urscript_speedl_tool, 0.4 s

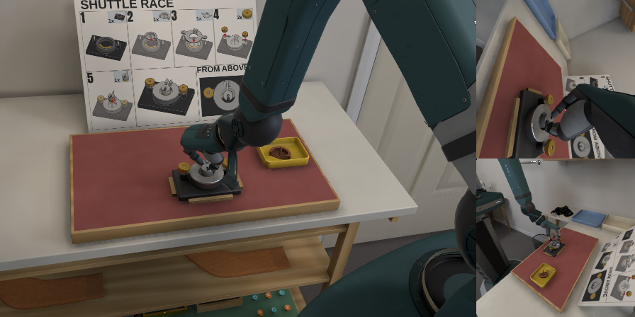R -3 606 750, 17 90 40, -88 -4 47, 4, tips 15 35 124, 15 65 125, 7 43 70. Base. Camera 689, 6 62 79, 100 -9 0

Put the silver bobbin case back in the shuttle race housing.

speedl(in_tool([-0.016, 0.001, -0.030, 0.00, 0.00, 0.00]), a=5)
rq_move(185)
set_thumb([-0.001, -0.019, 0.000])
set_index([0.000, 0.013, 0.000])
set_middle([-0.001, 0.000, 0.005])
set_base([0.000, 0.000, 0.000])
